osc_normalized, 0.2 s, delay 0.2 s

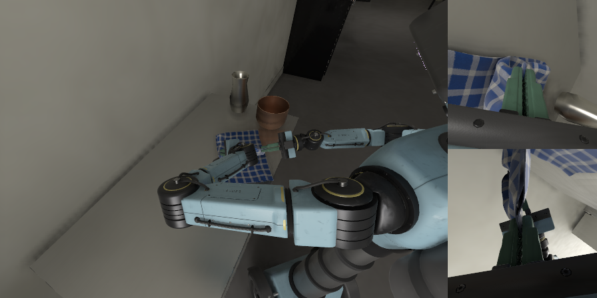R 433 152 120, 21 97 -16, -74 5 -67, 3. L 490 317 93, 74 19 -65, 67 -12 73, 3. Camera -74 482 743, 65 -20 -73, -30 -96 -1

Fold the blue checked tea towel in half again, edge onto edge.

[-0.061, -0.005, -0.092, -0.074, -0.090, 0.047, 1.00, -0.059, -0.006, -0.061, -0.009, -0.035, -0.011, 1.00]
